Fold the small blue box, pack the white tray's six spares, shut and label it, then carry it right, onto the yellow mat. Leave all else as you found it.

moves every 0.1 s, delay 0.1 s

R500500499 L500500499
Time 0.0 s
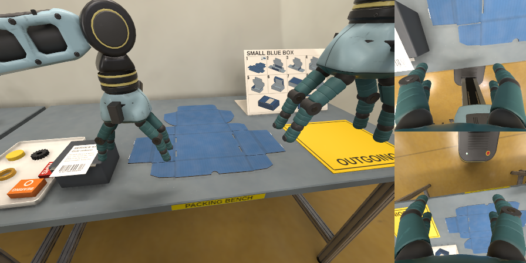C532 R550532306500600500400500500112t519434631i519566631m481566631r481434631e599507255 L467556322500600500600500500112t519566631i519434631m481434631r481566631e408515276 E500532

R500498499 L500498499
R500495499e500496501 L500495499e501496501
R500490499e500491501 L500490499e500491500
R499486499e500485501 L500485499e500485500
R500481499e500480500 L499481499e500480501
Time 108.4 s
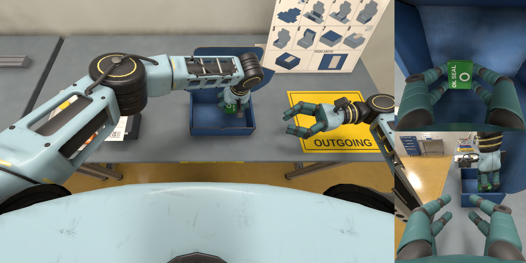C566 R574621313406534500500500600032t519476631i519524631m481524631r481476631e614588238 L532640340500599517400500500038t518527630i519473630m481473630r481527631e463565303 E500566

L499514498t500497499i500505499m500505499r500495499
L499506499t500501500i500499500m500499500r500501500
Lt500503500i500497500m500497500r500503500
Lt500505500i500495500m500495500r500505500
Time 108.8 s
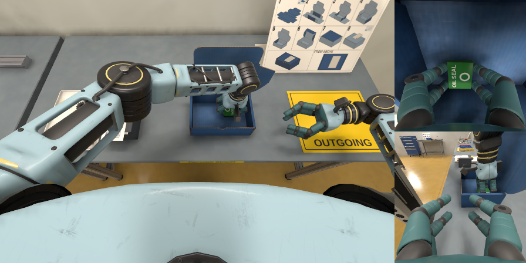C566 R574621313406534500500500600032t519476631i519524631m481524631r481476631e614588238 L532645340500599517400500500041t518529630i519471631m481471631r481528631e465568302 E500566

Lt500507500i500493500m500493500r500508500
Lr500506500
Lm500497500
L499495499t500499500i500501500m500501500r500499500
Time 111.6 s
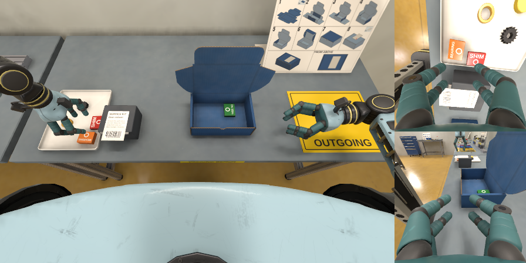C566 R575621313406534500500500600032t519476631i519524631m481524631r481476631e615588239 L399622313502600502491499600049t518533631i519467631m481467631r481533631e372550243 E500566

L467504492499511502500e501503487
L478502495499507501500
L488501497500504501500
hold
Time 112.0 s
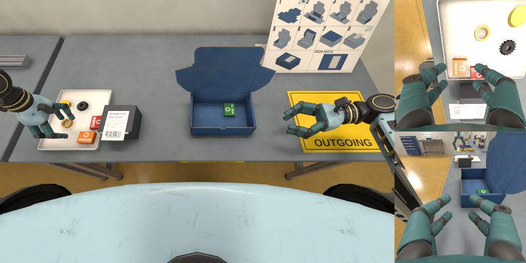C566 R575620313406534500500500600032t519476631i519524631m481524631r481476631e615588239 L388623310501600500504500600049t518533631i519467631m481467631r481533631e372550238 E500566

hold
hold
hold
L504500498500483500500t500506500i500494500m500494500r500506500
L508502498500467500500
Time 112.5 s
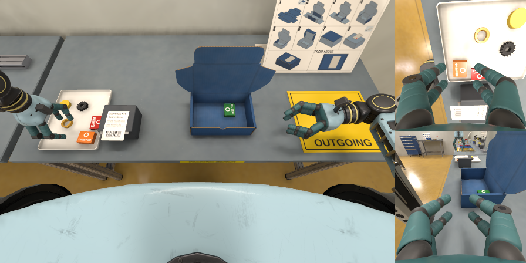C566 R575620313406534500500500600032t519476631i519524631m481524631r481476631e615588239 L388623310500600500505500600049t518533631i519467631m481467631r481533631e372550237 E500566

L510505498500455500500t500505500
L510507498500451500500
L509510498500450500500
L508512499500449500500m500499500
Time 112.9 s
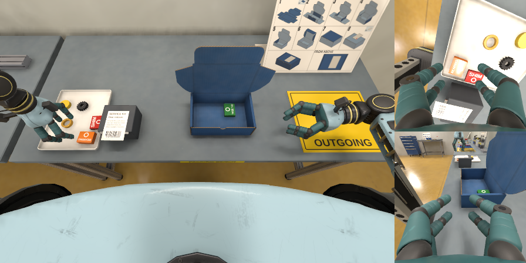C566 R575620313406534500500500600032t519476631i519524631m481524631r481476631e615588239 L390625310500600500462500592061t518539631i519462631m481462631r481538631e372550238 E500566

L507516498500449500500
L506518499500449500500
L504521498500450500500
L503523499500452500500
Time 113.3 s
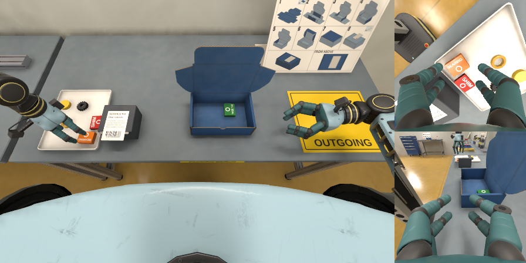C566 R575620313406534500500500600032t519476631i519524631m481524631r481476631e615588239 L393630310500600500416500555061t518539631i519461631m481461631r481539631e372550240 E500566

L502529499500461500500
L501533499501473500500
L500531499501486500500
L500524498t500495500i500505500m500505500r500495500
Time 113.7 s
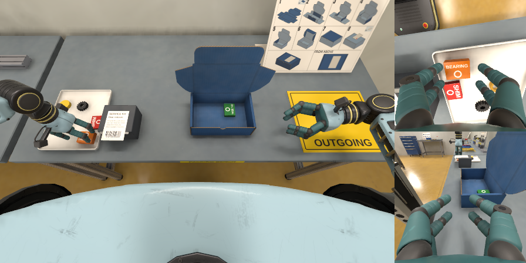C566 R575620313406534500500500600032t519476631i519524631m481524631r481476631e615588239 L394639310500600500401500510061t518539631i519461631m481461631r481539631e372551244 E500566

L500514498i500501500m500501500
Lt500495500m500499500r500495500
Lt500495500i500498500m500498500r500495500
L500500499500500500500t500498500i500504500m500504500
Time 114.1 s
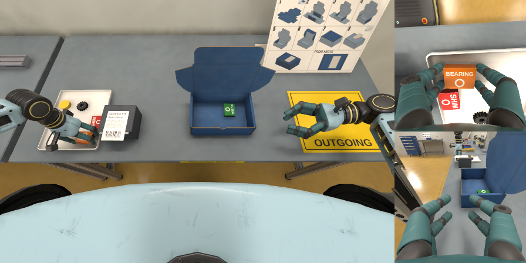C566 R575620313406534500500500600032t519476631i519524631m481524631r481476631e615588239 L394646309500600500400500505055t518534631i519463631m481463631r481535631e373552247 E500566

Lt500494499i500513499m500513499r500489499
Lt500489498i500521497m500521497r500483497
Lt500487497i500522496m500521496r500480495
L500495499
L500470499i500520496
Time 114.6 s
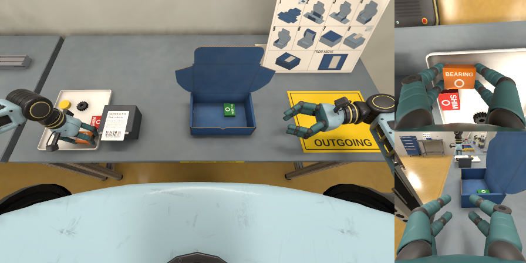C566 R575621313406534500500500600032t519476631i519524631m481524631r481476631e615588239 L394646309500600500400500505051t518532631i519465631m481465631r481532631e372552247 E500566

L503444500
L518433502501499500500
L536439504501499500500
L558459507501499500500
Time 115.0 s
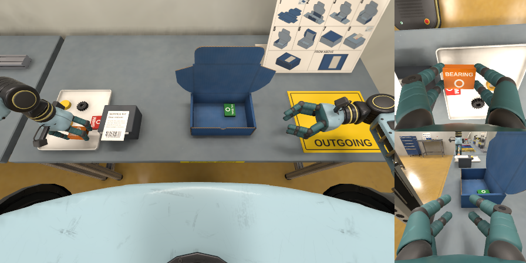C566 R575620313406534500500500600032t519476631i519524631m481524631r481476631e615588239 L395632310500600501400500505050t518532631i519465631m481465631r481531631e372550241 E500566

L574477511502499500500
Re500499500 L584491512503499499500e508498556
L587497512503499499500
L587498512503499499500
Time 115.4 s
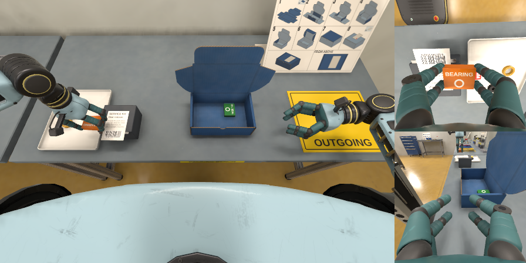C566 R575621313406534500500500600032t519476631i519524631m481524631r481476631e615588239 L417622313499600503400499504050t518532631i519465631m481465631r481531631e373550252 E500566

L588499511503499499500
L589500510503499499500
L590502510503499499500e553500575
L590504510503499499500
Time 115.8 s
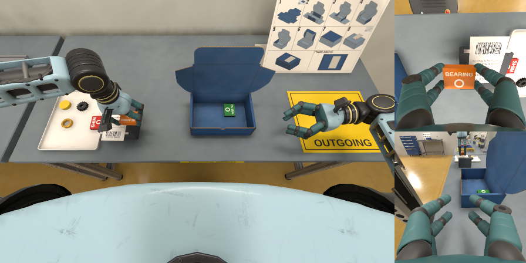C566 R575621313406534500500500600032t519476631i519524631m481524631r481476631e615588238 L446622318499600506400499502050t518532631i519465631m481465631r481531631e383549277 E500566

L590505511504499499500
L589504514504499498500
L588503518504500498500e578508542
L586502524504500498500e581506533
